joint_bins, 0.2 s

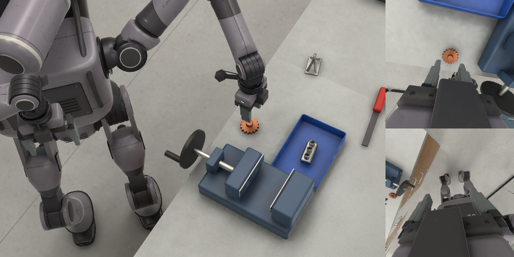R joints 122 -2 -72 71 -63 114 -95, 339 38 339, 0 0 -100, 0 -100 0, 94. L joints 30 132 -55 116 -63 61 -145, 217 549 89, 0 0 -100, 71 -71 0, 45. Torso joints 331. Camera 1112 306 1507, -53 4 -85, 21 97 -9

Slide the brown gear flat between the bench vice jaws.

128 128 128 128 128 128 128 255 126 124 124 130 123 121 132 121 128
